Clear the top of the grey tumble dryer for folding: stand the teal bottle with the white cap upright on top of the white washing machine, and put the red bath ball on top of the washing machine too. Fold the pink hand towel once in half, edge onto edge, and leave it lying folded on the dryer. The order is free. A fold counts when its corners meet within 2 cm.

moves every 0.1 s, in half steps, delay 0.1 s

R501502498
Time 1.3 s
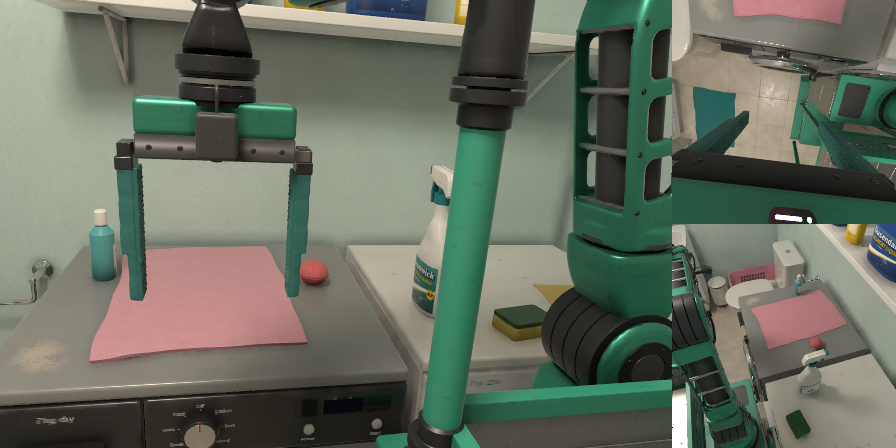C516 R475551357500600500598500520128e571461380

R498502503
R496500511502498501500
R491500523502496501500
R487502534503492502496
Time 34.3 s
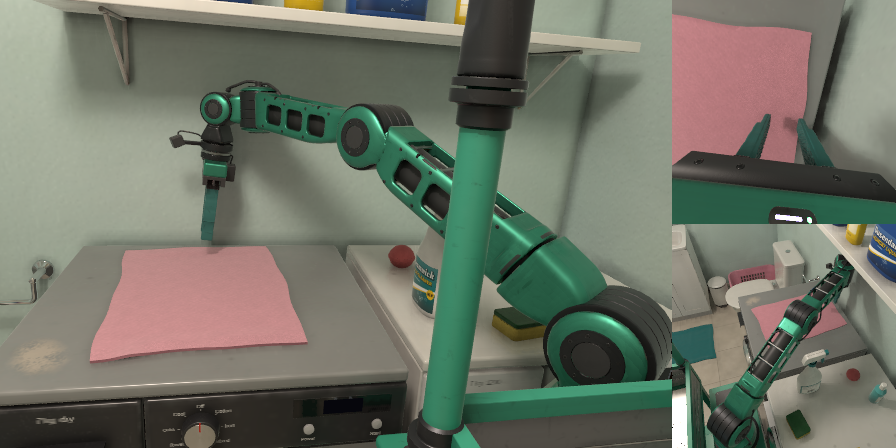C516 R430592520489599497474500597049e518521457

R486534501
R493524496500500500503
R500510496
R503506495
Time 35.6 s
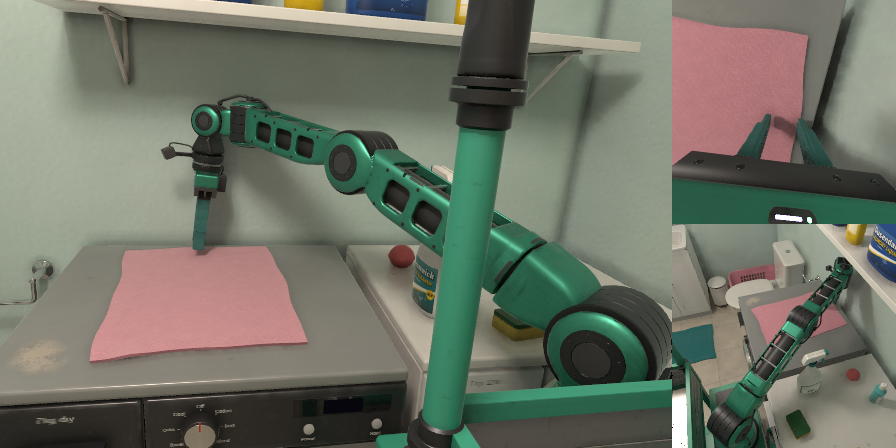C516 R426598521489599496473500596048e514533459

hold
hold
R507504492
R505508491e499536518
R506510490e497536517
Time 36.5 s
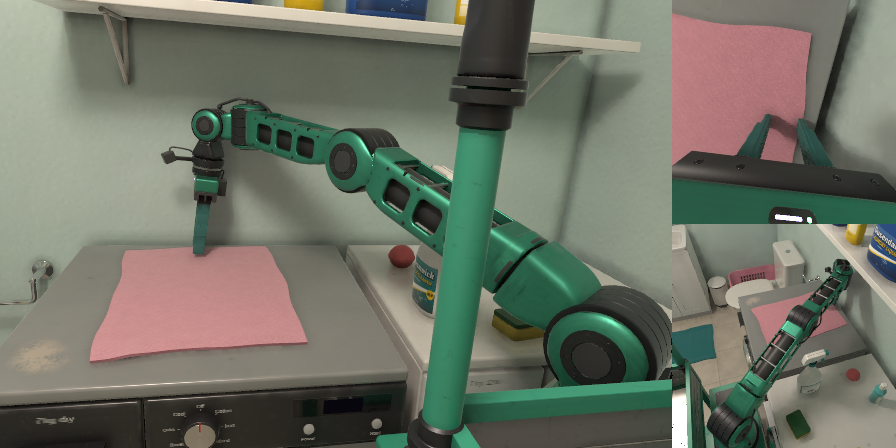C516 R426601520489599497473500596048e514532459

R504510493
R504506493
R504508493
R504510493
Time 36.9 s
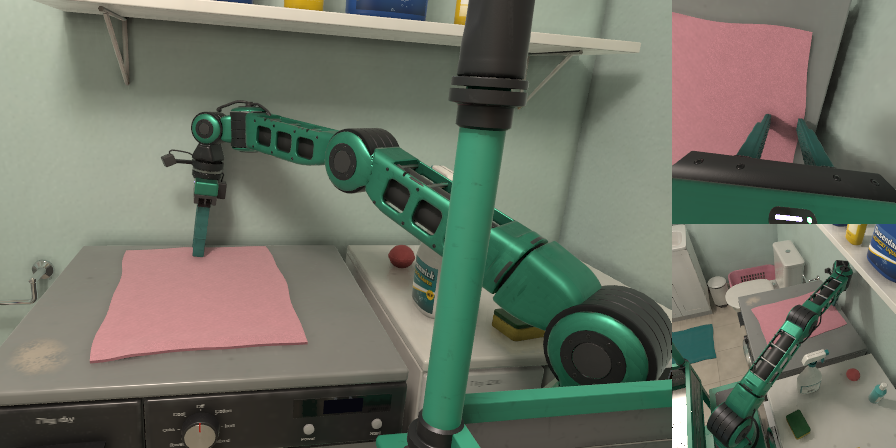C516 R426602520489599497473500596048e514532459

hold
R504502493
hold
hold
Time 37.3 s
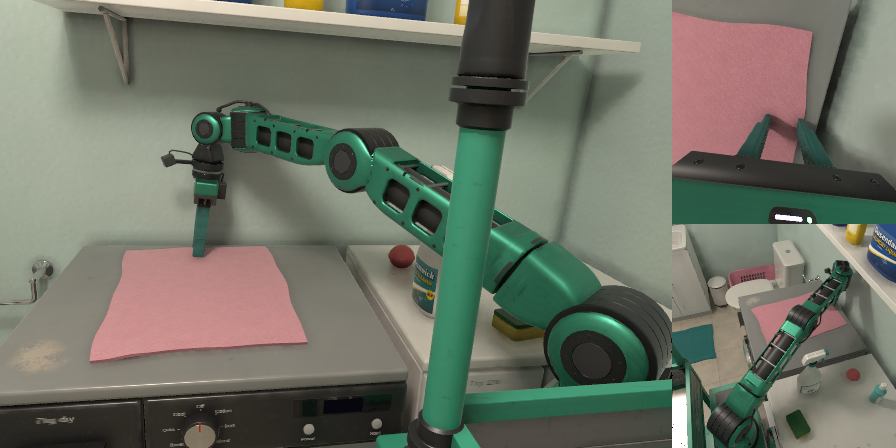C516 R426602520489599497473500596048e514532459

hold
hold
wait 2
R503506495
hold
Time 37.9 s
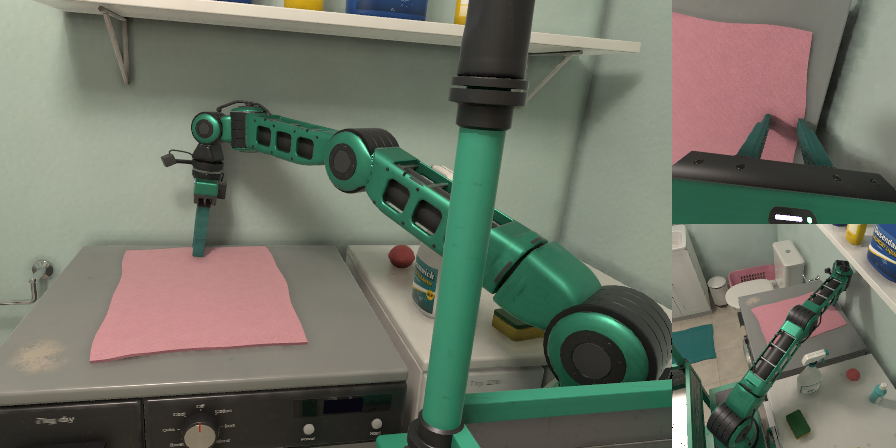C516 R426602520489599497473500596048e514532459

R504508493
hold
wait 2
R504508493
R504508493500500500495
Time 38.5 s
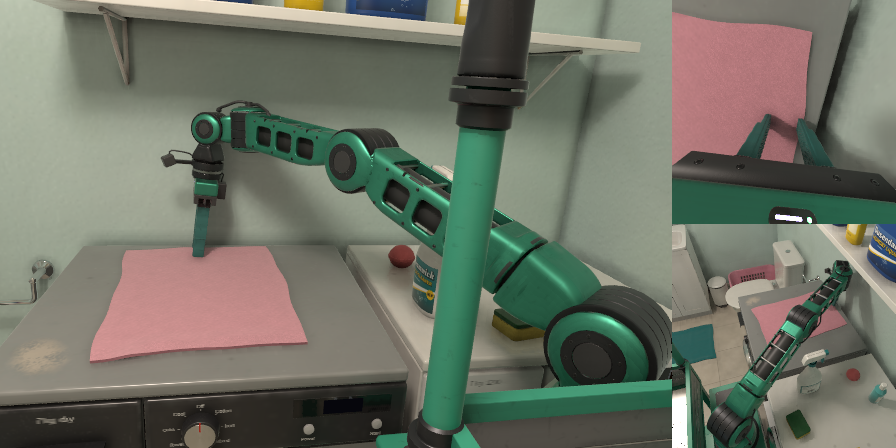C516 R426602520489599497473500596048e514532459

R503508490
R504508489
R505510487
R504508489502498501495
R504508489
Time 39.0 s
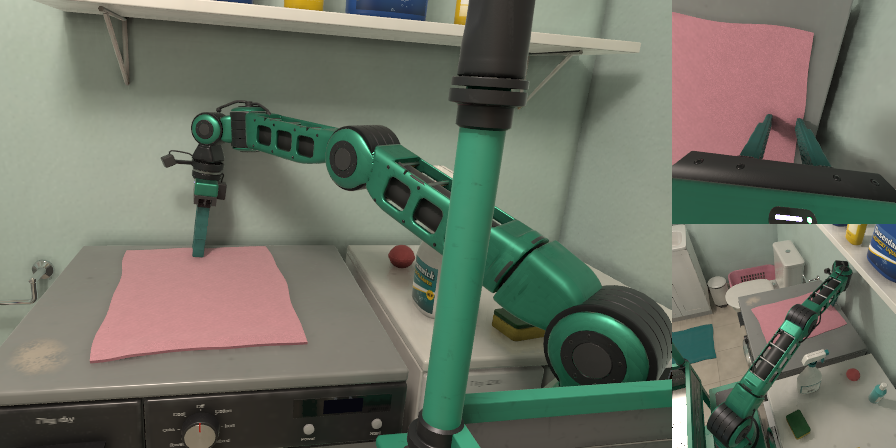C516 R426602519489599497473500596039e514531458

R504508489500500500495
R504508489
R504508489500500500495
R503508488
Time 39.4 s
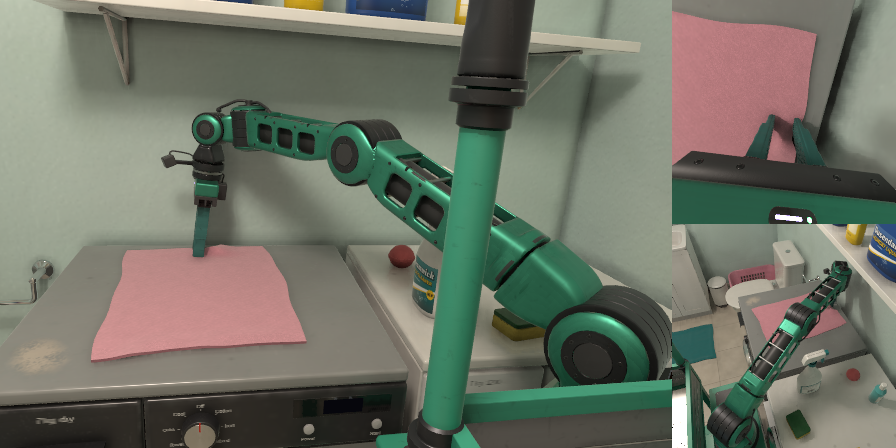C516 R427602518489599497473500596030e514528457

R503508488500500500495
hold
R503508490500500500495
R504508489
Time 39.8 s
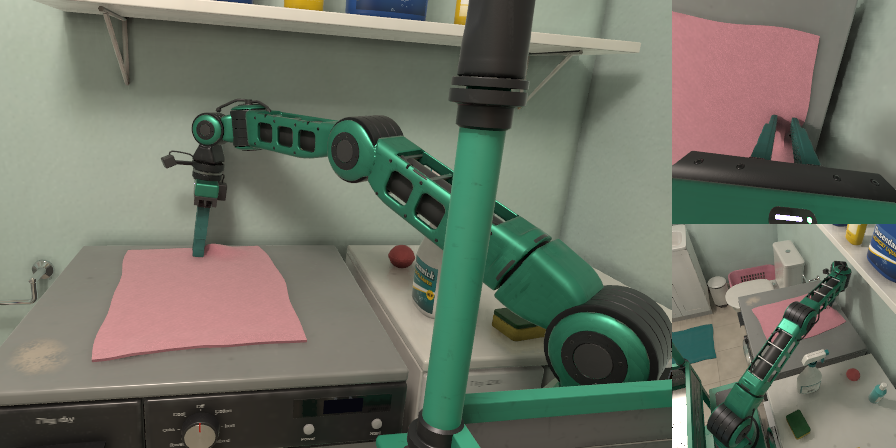C516 R427602518488599497473500596022e514527456

R503510488500500500495
R503508488
R503508488500500500495
hold
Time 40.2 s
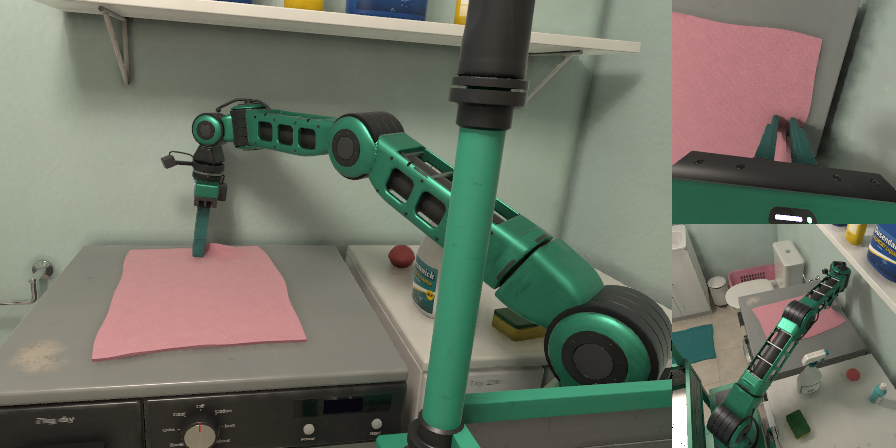C516 R427602517488599497473500596018e515525455

R503508490
R503508490
R503508490500500500495
hold
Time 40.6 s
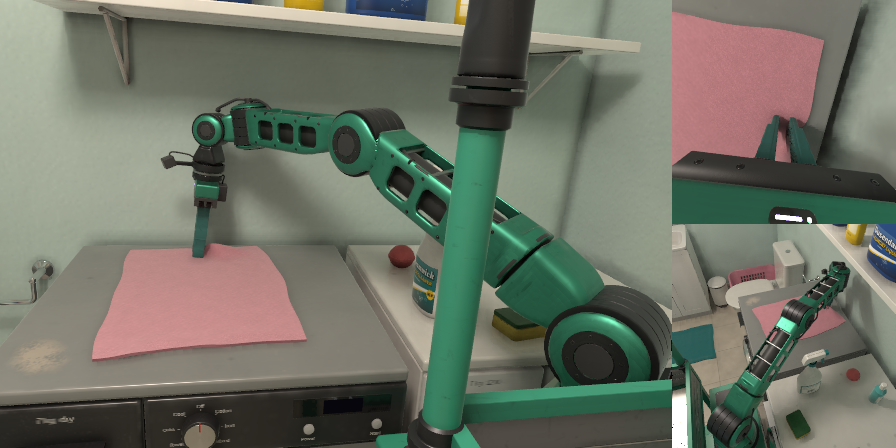C516 R427602516488599497473500596017e515524454

R502508492
hold
hold
hold
R501510494
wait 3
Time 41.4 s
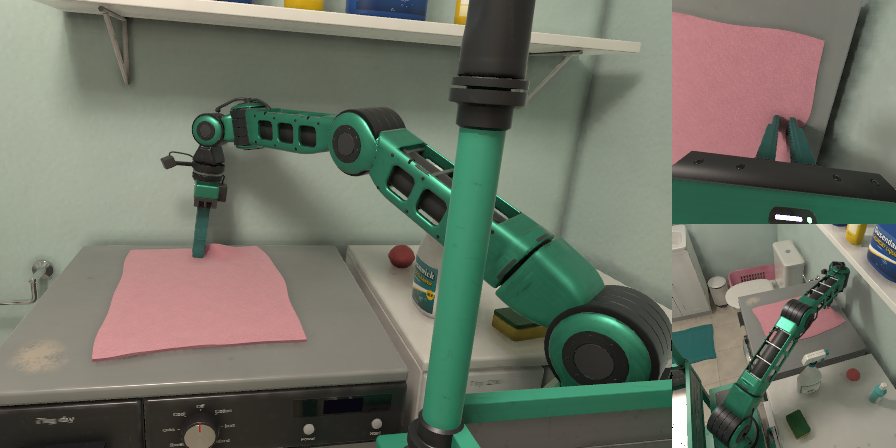C516 R427602516488599497474499596017e515523454

R501504494
hold
R501502494
R501500494
R502496492
R505492491
R505488491
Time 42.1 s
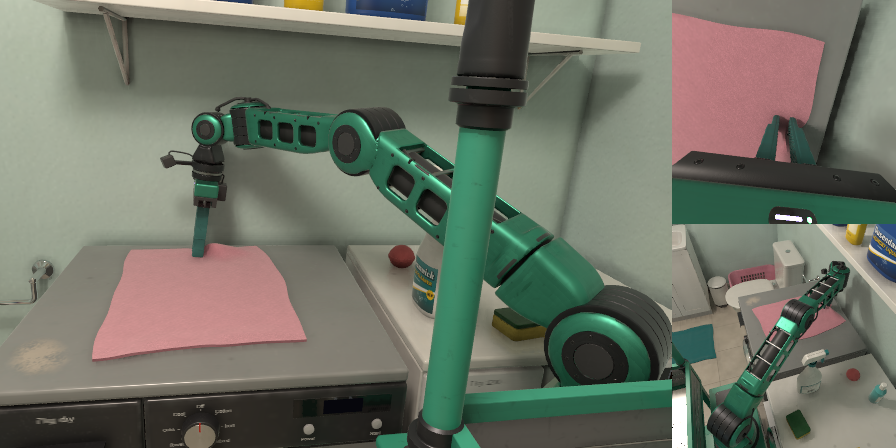C516 R427602515488599497474500596017e515523454

R505488491
R503486490
R503484488
R504484486
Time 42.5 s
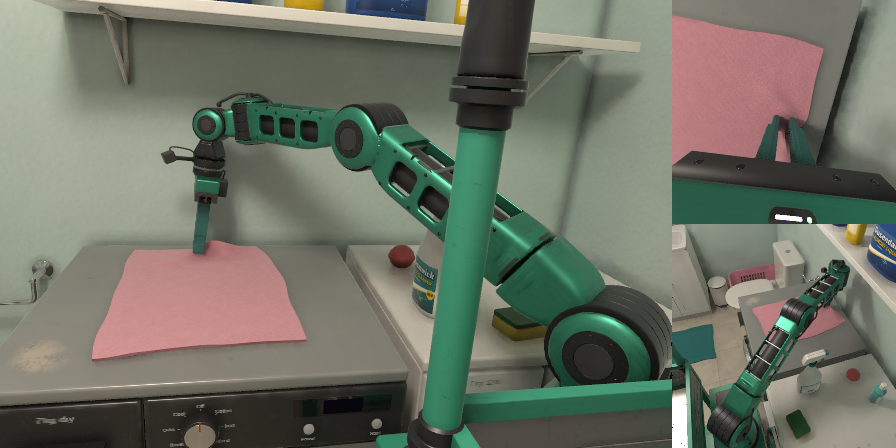C516 R428599514488599497474500596017e516521453

R506486482
R506486482
R505486484
R503492488
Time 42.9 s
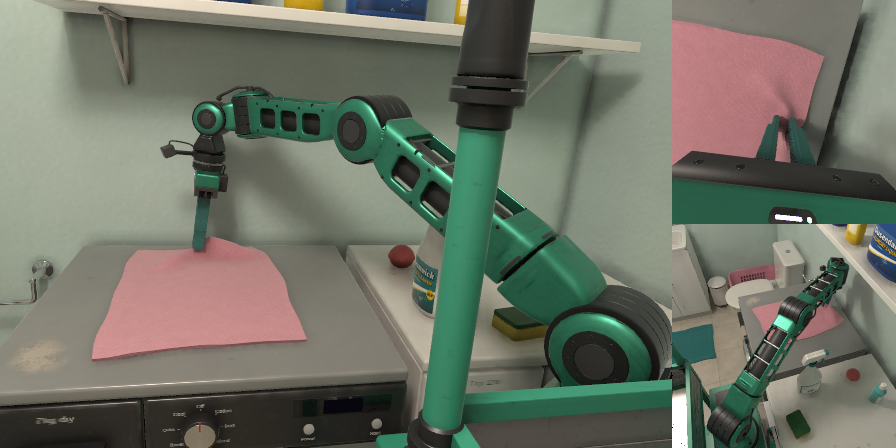C516 R428595512488599497474500596017e516517451

hold
hold
hold
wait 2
R503502495
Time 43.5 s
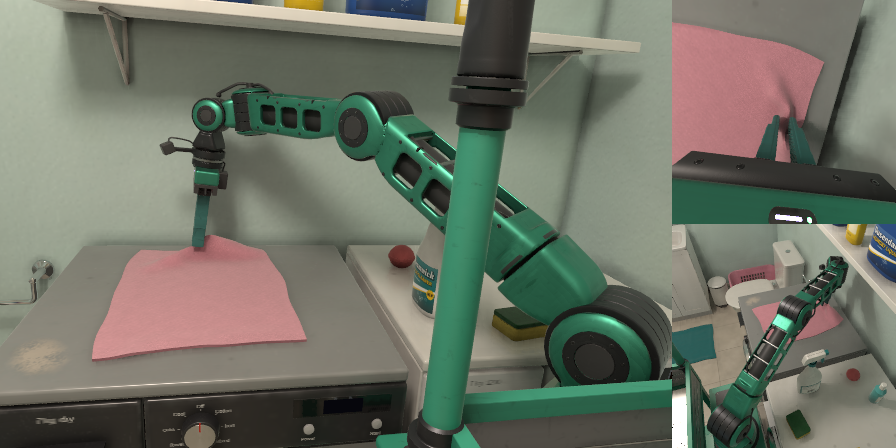C516 R429594511488599497474500596017e517516451

hold
R503502495
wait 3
R501500494502498501500
R502496492506498501500
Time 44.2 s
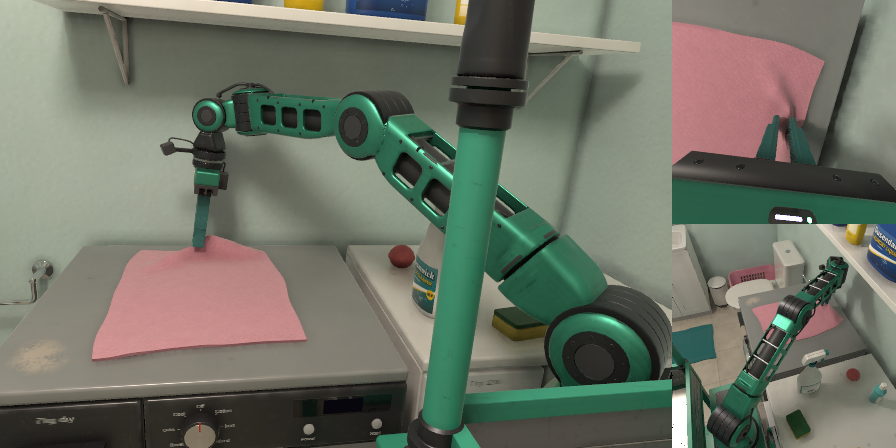C516 R429594511488599497473500596017e517516451

R503492488509500501500
R505488487513500501500
R506486485518500501500
R506480482520500502500
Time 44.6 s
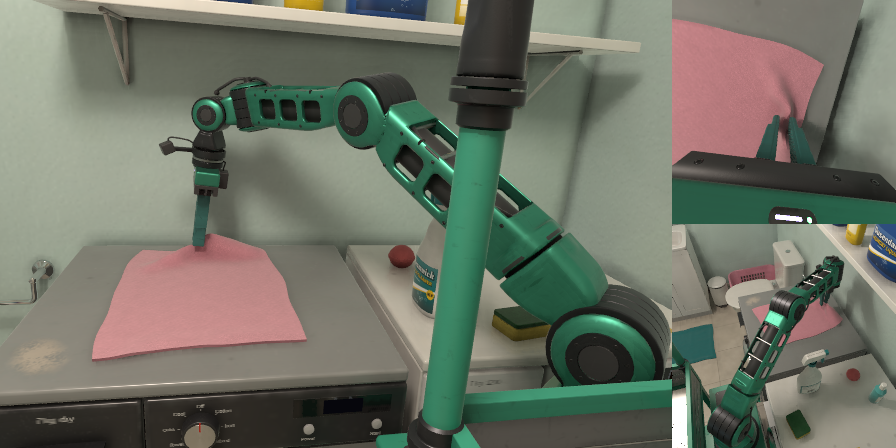C516 R429593510487599504473493596017e516510444

R505478480522500502500
R507478481524502503500
R507476476524500503500
R509478477524500503500
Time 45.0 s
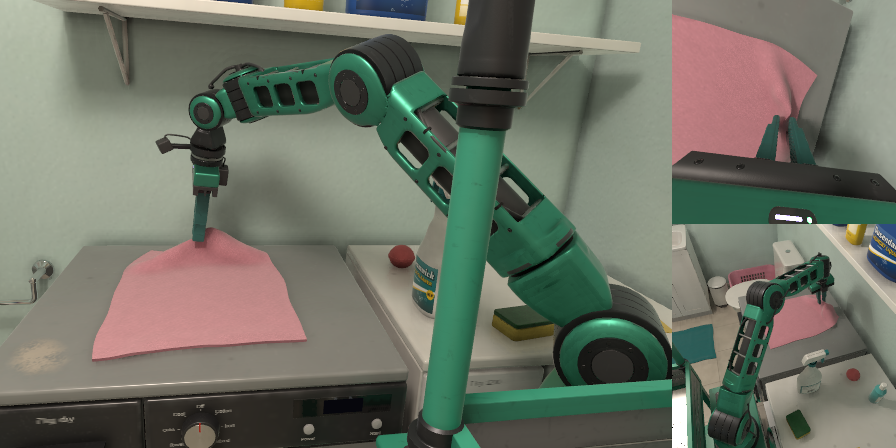C516 R430588506484597519474477594017e514499426

R506480478522500502500
R505480475524502503500
R506480474524502503500
R507478472524502503500
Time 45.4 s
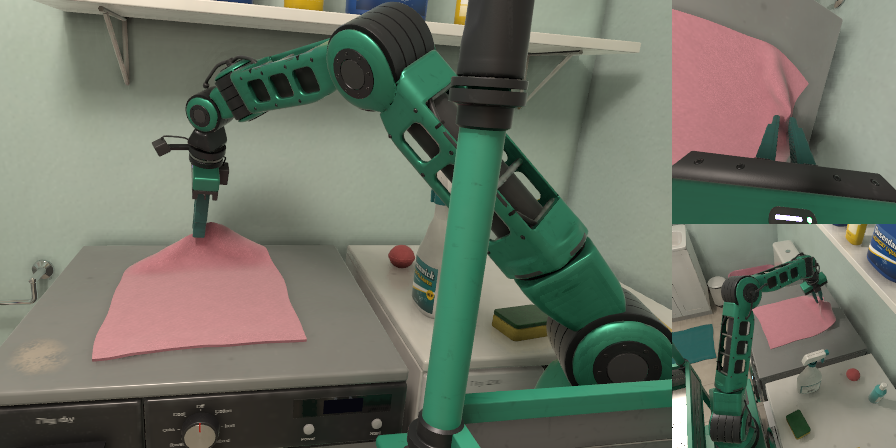C516 R432584502482592535475462589017e513492406

R507480472522502502500
R507480472522504502500
R509482470525504501505
R507484469525502501505e487512441
